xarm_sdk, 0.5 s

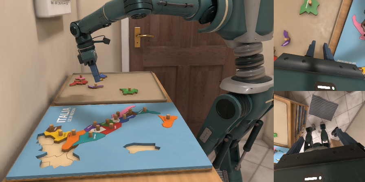R 331 -120 331, 0 0 -100, 0 -100 0, 110. L 300 561 96, -14 -23 -96, -86 50 0, 27. Base. Camera -607 1014 375, 77 -55 -32, -59 -81 0
right.set_servo_cartesian([331.5, -120.1, 331.1, -180.0, 0.0, 0.0])
right.set_gripper_position(850)
left.set_servo_cartesian([299.7, 561.1, 95.6, 179.9, -15.6, -120.2])
left.set_gripper_position(206)
base.move(0.0, 0.0, 0.0)

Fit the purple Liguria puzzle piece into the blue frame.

right.set_servo_cartesian([331.4, -119.9, 331.3, -180.0, 0.0, 0.0])
left.set_servo_cartesian([329.3, 544.0, 92.2, 179.7, -15.0, -140.7])
base.move(-0.1, 0.0, 0.0)
